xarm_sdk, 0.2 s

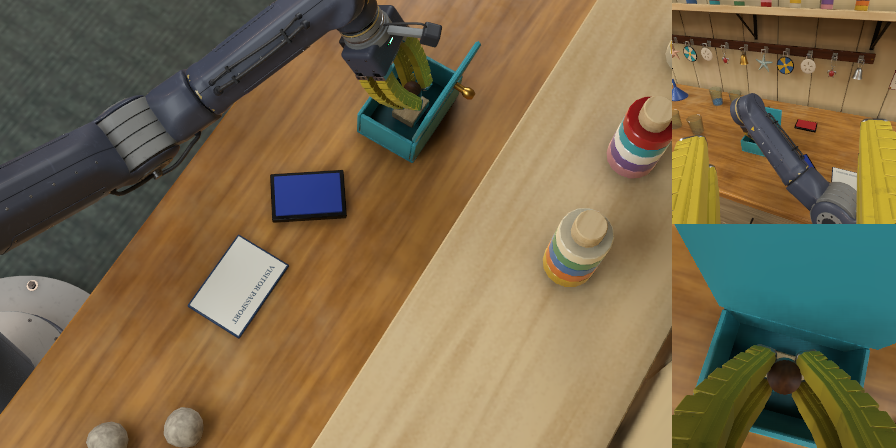R 786 -355 62, 23 -46 -86, -89 -45 0, 15. L 473 -35 430, 54 -82 -19, -82 -56 13, 110. Camera 213 -847 1460, 23 27 -93, 76 -65 0
right.set_servo_cartesian([786.4, -354.7, 61.7, 180.0, -30.8, -63.4])
right.set_gripper_position(119)
left.set_servo_cartesian([472.9, -35.3, 429.9, 144.3, -76.7, -20.5])
left.set_gripper_position(849)

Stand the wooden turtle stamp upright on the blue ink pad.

right.set_servo_cartesian([786.6, -353.4, 83.7, 179.9, -30.8, -63.4])
right.set_gripper_position(70)
